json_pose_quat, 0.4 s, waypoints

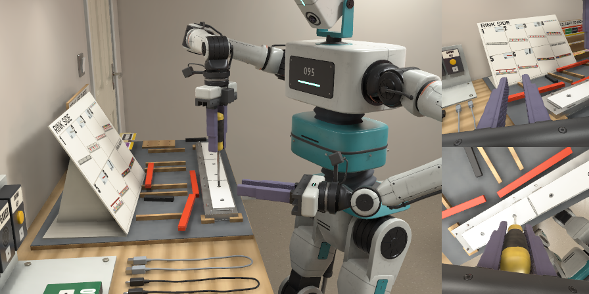R 411 -42 154, 0 0 -100, -86 -50 0, 29. L 466 213 130, 69 -72 0, -72 -69 0, 24. Base. Camera 972 1128 531, -42 -86 -28, -90 44 -1
{"right": {"position": [0.411, -0.042, 0.154], "rotation": [0.001, 0.867, -0.499, 0.002], "gripper": 0.029}, "left": {"position": [0.466, 0.213, 0.130], "rotation": [0.276, 0.652, -0.277, 0.650], "gripper": 0.024}, "base": [0.000, 0.000, 0.000]}

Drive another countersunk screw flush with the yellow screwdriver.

{"right": {"position": [0.413, -0.038, 0.154], "rotation": [0.000, 0.990, -0.143, 0.001], "gripper": 0.019}, "left": {"position": [0.465, 0.213, 0.130], "rotation": [0.276, 0.651, -0.277, 0.650]}}
